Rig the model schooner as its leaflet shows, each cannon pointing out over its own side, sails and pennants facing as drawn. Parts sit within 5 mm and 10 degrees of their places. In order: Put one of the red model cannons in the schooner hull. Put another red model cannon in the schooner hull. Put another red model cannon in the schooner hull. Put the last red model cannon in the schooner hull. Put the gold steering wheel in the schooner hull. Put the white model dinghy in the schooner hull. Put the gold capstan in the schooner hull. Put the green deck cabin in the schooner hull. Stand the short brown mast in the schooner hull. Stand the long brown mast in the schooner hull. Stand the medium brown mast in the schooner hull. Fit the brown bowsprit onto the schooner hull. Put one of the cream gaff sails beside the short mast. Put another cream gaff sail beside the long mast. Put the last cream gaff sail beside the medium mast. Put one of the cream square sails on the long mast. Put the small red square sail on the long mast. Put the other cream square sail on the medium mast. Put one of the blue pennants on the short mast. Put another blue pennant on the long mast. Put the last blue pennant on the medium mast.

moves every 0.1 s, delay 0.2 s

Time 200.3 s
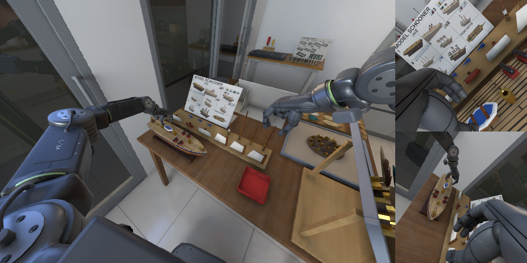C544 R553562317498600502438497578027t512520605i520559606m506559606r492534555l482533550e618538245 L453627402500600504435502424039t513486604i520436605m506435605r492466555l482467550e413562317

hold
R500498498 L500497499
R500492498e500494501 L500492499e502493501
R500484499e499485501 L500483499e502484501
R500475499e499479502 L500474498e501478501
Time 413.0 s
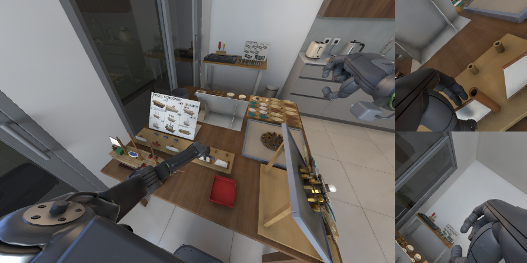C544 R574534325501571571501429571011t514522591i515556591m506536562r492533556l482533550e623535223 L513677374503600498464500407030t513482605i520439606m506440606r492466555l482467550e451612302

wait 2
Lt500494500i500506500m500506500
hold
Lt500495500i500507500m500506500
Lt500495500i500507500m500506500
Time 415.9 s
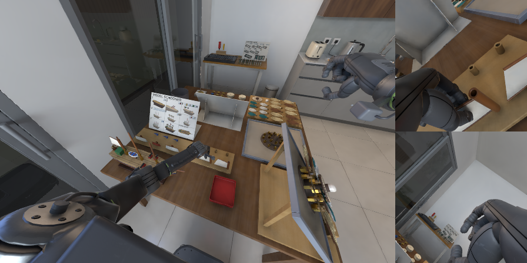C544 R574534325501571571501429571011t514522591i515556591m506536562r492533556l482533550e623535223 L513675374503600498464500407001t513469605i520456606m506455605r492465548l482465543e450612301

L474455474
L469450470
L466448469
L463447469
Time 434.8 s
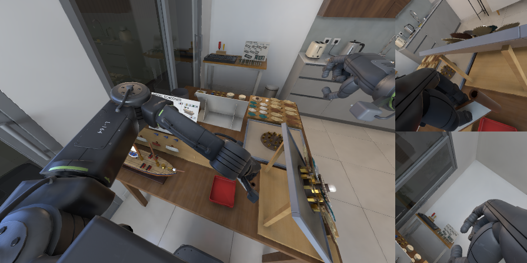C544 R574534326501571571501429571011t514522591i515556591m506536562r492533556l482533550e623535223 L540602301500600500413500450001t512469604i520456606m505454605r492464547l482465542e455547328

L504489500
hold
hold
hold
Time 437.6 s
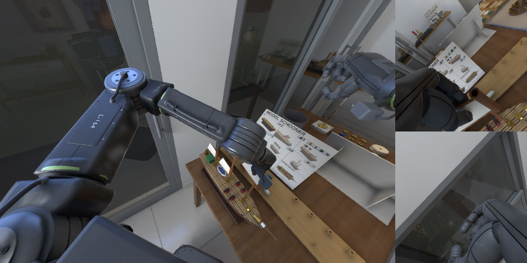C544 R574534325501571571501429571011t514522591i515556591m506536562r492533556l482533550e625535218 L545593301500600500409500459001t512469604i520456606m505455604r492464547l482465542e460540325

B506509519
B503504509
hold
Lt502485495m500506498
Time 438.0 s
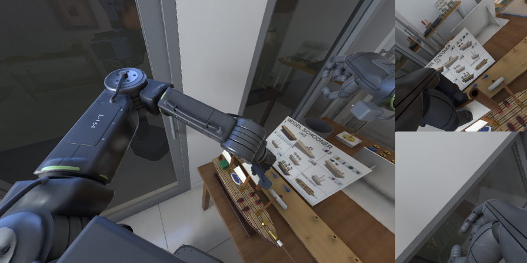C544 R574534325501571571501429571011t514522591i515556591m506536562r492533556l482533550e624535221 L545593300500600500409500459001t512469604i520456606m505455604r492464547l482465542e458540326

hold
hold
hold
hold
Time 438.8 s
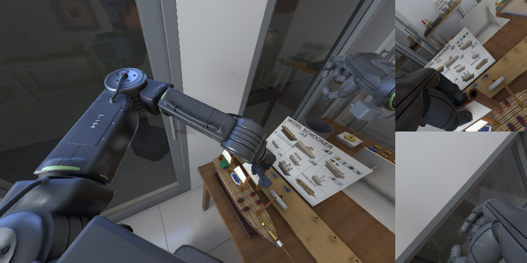C544 R574534325501571571501429571011t514522591i515556591m506536562r492533556l482533550e623535223 L545593301500600500409500459001t512469604i520456606m505454605r492464547l482465542e456540327

L529505494
L537505493
L536507493
L530510493
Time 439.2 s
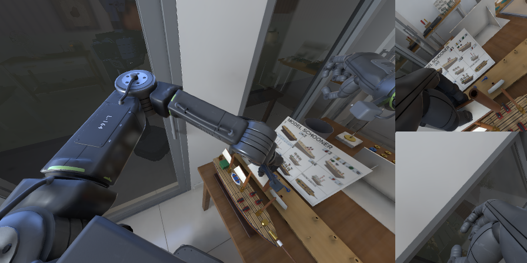C544 R574534326501571571501429571011t514522591i515556591m506536562r492533556l482533550e623535223 L550594300500600500409500459001t512469605i520456606m504455605r492464547l482465542e462541326

L519513495
L510514497e513507497
L503511498500501499500
hold
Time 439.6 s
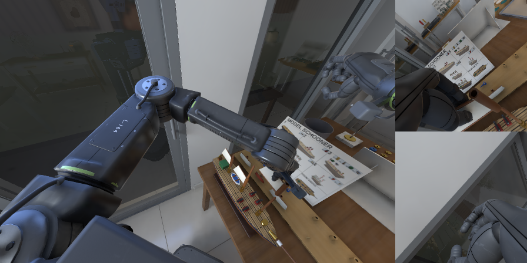C544 R574534325501571571501429571011t514522591i515556591m506536562r492533556l482533550e623535223 L561597298499600500409499459001t512469605i520456606m504455605r492464547l482465542e473544324

hold
hold
hold
L501505500500498500500
L502511501500496501500
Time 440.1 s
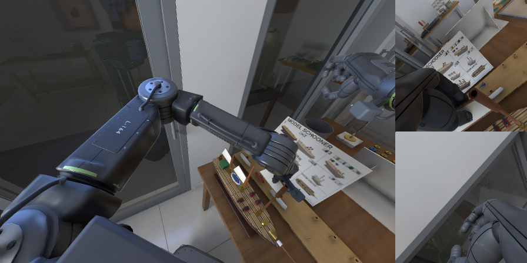C544 R574534325501571571501429571011t514522591i515556591m506536562r492533556l482533550e623535223 L562600298500600500408500460001t512469605i520456606m504455605r492464547l482465542e474545324

L502515501
L500515500
L499518499
L499522499
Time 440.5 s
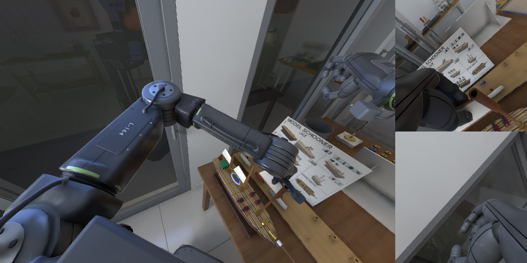C544 R574534325501571571501429571011t514522591i515556591m506536562r492533556l482533550e623535223 L563603298499600500410499457001t512469605i520456606m504455605r492464547l482465542e476547324

L499529499
L500536499
L500541499e505523498
L500542499
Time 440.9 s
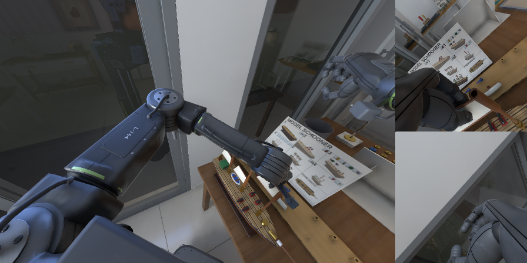C544 R574534325501571571501429571011t514522591i515556591m506536562r492533556l482533550e623535223 L563612298499600500410499457001t512469605i520456606m504455605r492464547l482465542e477552324

L499542499
L498542499
L497542499
L497539499
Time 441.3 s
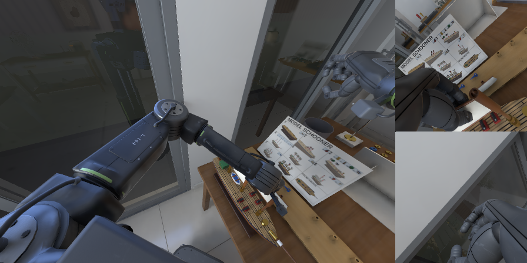C544 R574533325501571571501429571011t514522591i515556591m506536562r492533556l482533550e623535223 L564625298499600500410499457001t512469605i520456606m504455605r492464547l482465542e478560323

L498531499e502519495
L499522499
L499512499
hold
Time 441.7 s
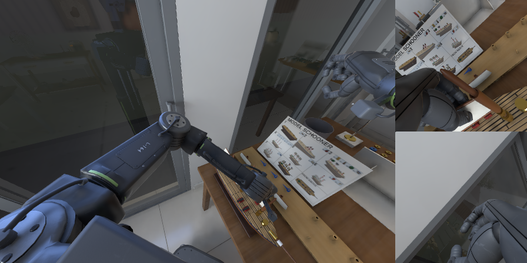C544 R574534325501571571501429571011t514522591i515556591m506536562r492533556l482533550e623535223 L564640298499600500410499457001t512469605i520456606m504455605r492464547l482465542e479569321

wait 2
Lt501489496i499506498m500504498
Lt500496499i500502499m500502499
Lt500501500i500499500m500499500
Lt500501500m500499500
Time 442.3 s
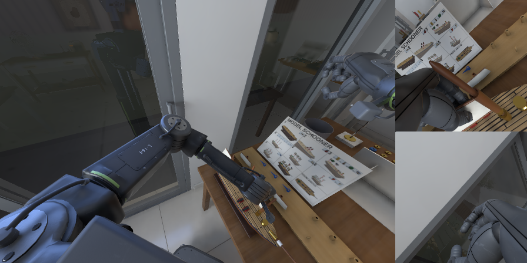C544 R574534325501571571501429571011t514522591i515556591m506536562r492533556l482533550e623535223 L564642298499600500410499457002t512469605i520456606m504455605r492464547l482465542e479571321

Lt500502500i500498500m500498500
Lt500502500i500498500m500498500
Lt500505500i499493500m500494500r500501501l500500501
Lt501506499i499490499m500492500r500503503l500501503
Lm501493500r500500504l500502505
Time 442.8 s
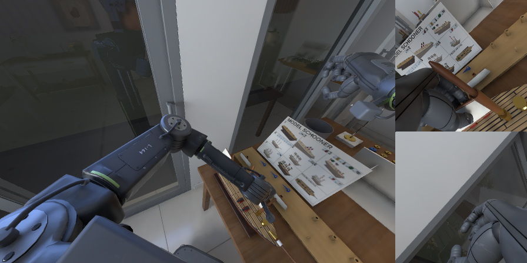C544 R574534325501571571501429571011t514522591i515556591m506536562r492533556l482533550e623535223 L564642298499600500410499457007t512472605i520453606m504452605r492464547l482465542e479571321

Lt501502500r500501503l500501503
Lr500500505
Ll500500501
L499498500r500500504
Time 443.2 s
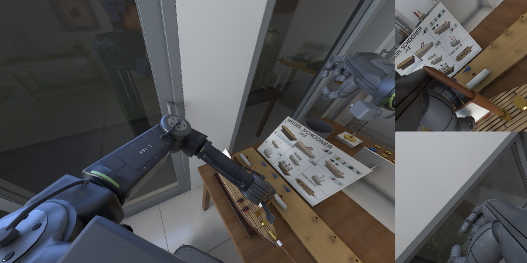C544 R574534325501571571501429571011t514522591i515556591m506536562r492533556l482533550e623535223 L564642298499600500410499457021t512477604i519444605m505444605r492465550l482467546e479571321

L499489500r500500502l500500501
L498479500l501500501
L497468499l501500501
L495461500500499500500l500500501e496475506
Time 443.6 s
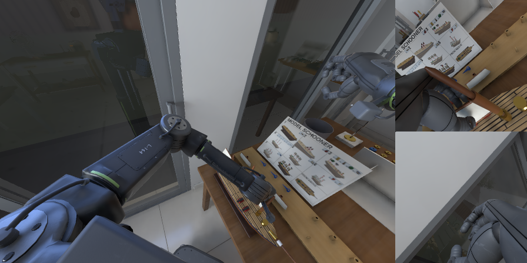C544 R574534325501571571501429571011t514522591i515556591m506536562r492533556l482533550e623535223 L564641298499600500410499457021t513477605i519444605m505444605r492466555l481467547e479571321

L490455504501497499500l500500501e490471508
L483452509501495499500l500500501e484468509
L473454514502493498500e473469511
L464458519502491498500l500500501
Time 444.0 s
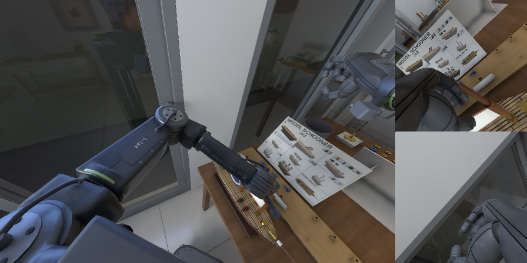C544 R574534325501571571501429571011t514522591i515556591m506536562r492533556l482533550e623535223 L563631298499600500410499456021t513477605i519443605m505444605r492466555l482467548e477563323

L454467523502489498500
L447475526502488498500
L442486527503487498500e442491506
L441495528503487497500l501501500e439497502
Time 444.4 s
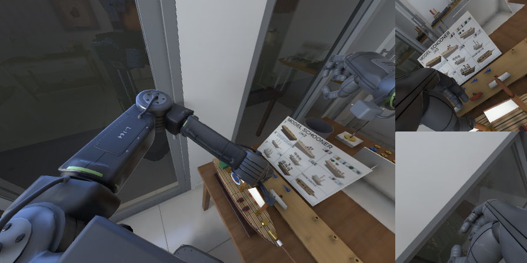C544 R574534326501571571501429571011t514522591i515556591m506536562r492533556l482533550e623535223 L552614305502600503415503447021t513477605i519443605m505444605r492466555l482467550e466554327

L441503529503487498500e440501498
L442510530502488498500e438507494
L442515531502489498500e438510488
L443520530502489498500e439511485
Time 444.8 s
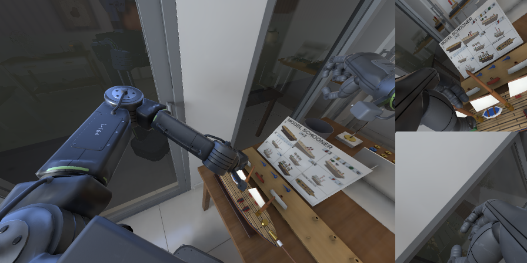C544 R574534325501571571501429571011t514522591i515556591m506536562r492533556l482533550e623535223 L533611314505600506424508435021t513477605i519443605m505444605r492466555l482467550e445552328

L445523529502489498500
L447525527502490498500
L447528527502490498500
L447529527502491498500
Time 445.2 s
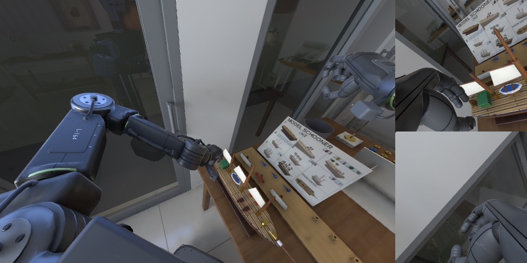C544 R574534325501571571501429571011t514522591i515556591m506536562r492533556l482533550e624535223 L514617325507599509433512426021t513477605i519443605m505444605r492466555l482468550e425556323

L448528526503491498500e459509473
L451526523502491499500
L459520519502492499500
L468515514501494499500
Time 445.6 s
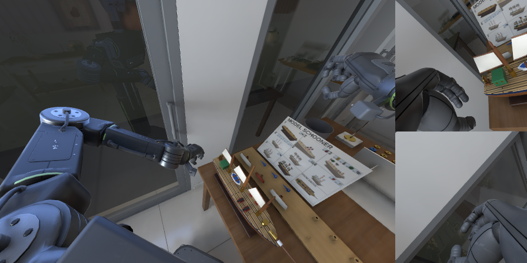C544 R574534326501571571501429571011t514522591i515556591m506536562r492533556l482533550e624535223 L497627335509599512442515420021t513477605i519443605m505444605r492466555l482468550e408561314

L480508508501496499500
hold
hold
hold
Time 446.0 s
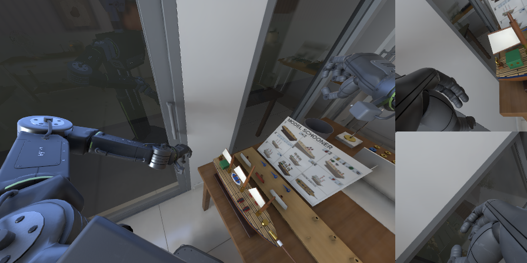C544 R574534326501571571501429571011t514522591i515556591m506536562r492533556l482533550e624535223 L485633341509599514449517416021t513477605i519443605m505444605r492466555l482468550e400562308

hold
hold
hold
L501499499
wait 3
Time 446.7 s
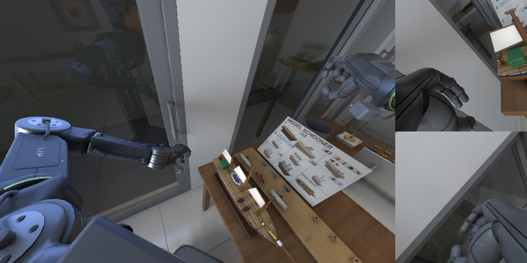C544 R574534326501571571501429571011t514522591i515556591m506536562r492533556l482533550e624535223 L484633341509598515450517415021t513477605i519443605m505444605r492466555l482468550e400562308

hold
Rt500500501i499502502m500500501
Rt501495507i499508509m499501510
Rt500483513i501520514m498510528
Rt501475512i504527510m499535539
Rt499475505i504521503m500546531
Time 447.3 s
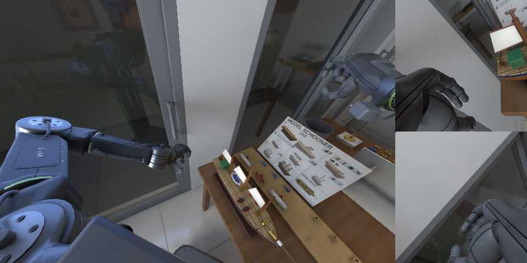C544 R574534326501571571501429571012t514522592i514557593m505536563r492533556l482533550e624535223 L484633341509598515450517415021t513477605i519443605m505444605r492466555l482468550e400562308

Rt498484500i505510499m502538514
Rt498491498i503504499m502523502
Rt499496499
Rm500505499
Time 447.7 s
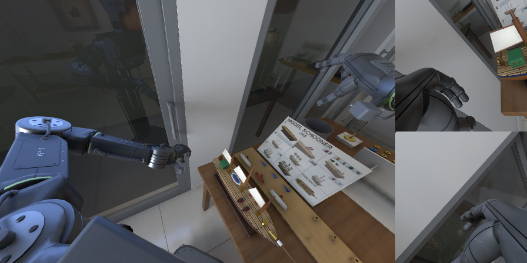C544 R574534326501571571501429571078t514493604i518587605m505579606r492533556l482533550e624535223 L484633341509598515450517415021t513477605i519443605m505444605r492466555l482468550e400562308

hold
R500501499 L500501499
R500505499e500506501 L500504499e502504502
R500510499e500512501 L500510499e502510502
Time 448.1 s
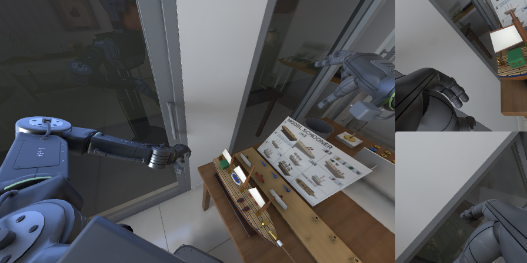C544 R574534326501571571501429571081t513489603i520589604m505589605r492533556l482533550e624535223 L484633341509598515450517415021t513477605i519443605m505444605r492466555l482468550e400562308

R500517499e500518501 L500517499e501518501
R499523499e500523501 L500523499e501523501
R499529498e500527501 L500529499e502528501
R499530498e500528500 L500530499e502528502
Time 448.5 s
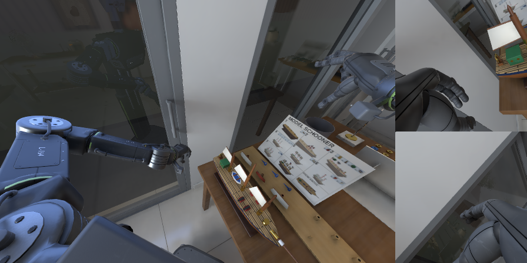C544 R574534326501571571501429571081t513489603i520589604m505590605r492533556l482533550e624534223 L484634341509598515450517415021t513477605i519443605m505444605r492466555l482468550e400561308

R500529499e500528500 L500529499e502528501
R500529499e500529501 L500529499e501529501
R500528499e500529501 L499528499e501529500
R500527498e500528501 L499527499e501528500
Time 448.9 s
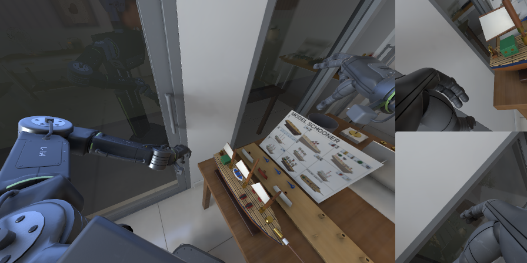C544 R574535326501571571501429571081t513489603i520589604m505590605r492533556l482533550e624534223 L485635341509598515450517415021t513477605i519443605m505444605r492466555l482468550e400561308

R500525498e500526501 L500525499e501526501
R499524499e500525501 L500524499e501525501
R499524499e500525501 L500524499e501526501
R499525499e500526501 L500525499e501527501
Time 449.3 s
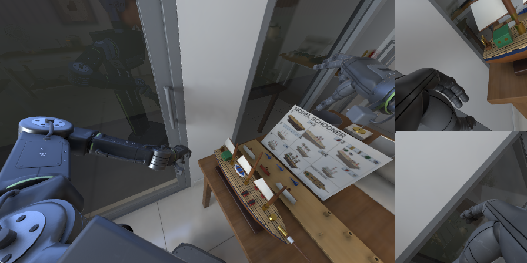C544 R574536326501571571501429571081t513489603i520589604m505590605r492533556l482533550e624535223 L484635341509598515450517415021t513477605i519443605m505444605r492466555l482468550e400562308

R500526499e500527501 L500526499e501527501
R500526499e500527501 L500526499e501527501
R500526499e500527501 L499526499e501527501
R500527498e500528500 L499527499e501528500
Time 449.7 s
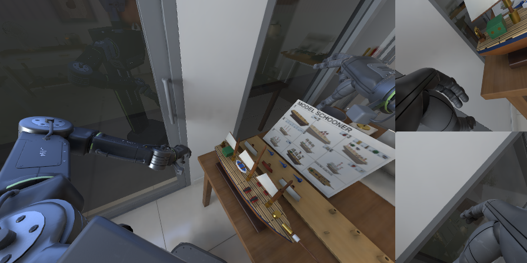C544 R574535326501571571501429571081t513489603i520589604m505590605r492533556l482533550e624535223 L485635341509598515450517415021t513477605i519443605m505444605r492466555l482468550e400562308

R500527498e500527501 L499526499e500528500
R500525499e500526501 L500525499e501526501
R499524499e500525501 L500524499e501525501
R499521499e499524501 L500522499e500524501
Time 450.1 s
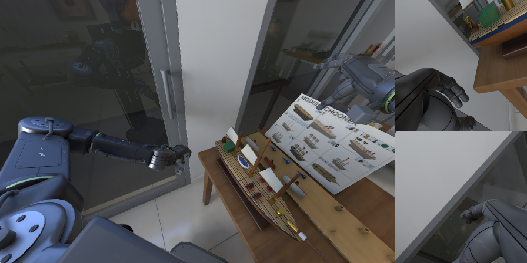C544 R574536326501571571501429571081t513489603i520589604m505590605r492533556l482533550e624535223 L484635341509599515450517415021t513477605i519443605m505444605r492466555l482468550e400562308

R500517499e499521501 L500517499e499522500
R500510499 L500511499
hold
R499501498
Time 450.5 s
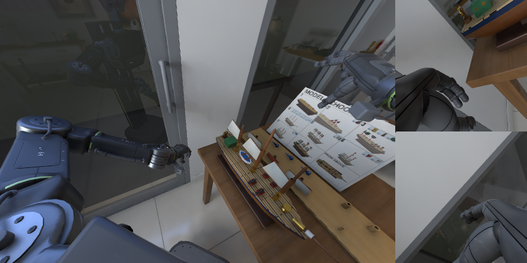C544 R574534326501571571501429571081t513489603i520589604m505590605r492533556l482533550e624534223 L485633341509598515449517415021t513477605i519443605m505444605r492466555l482468550e400561308

hold
hold
hold
R501509504498503502500t500503501i500497501m500497500
R503519509496505504500t500508501i500492501m500491500
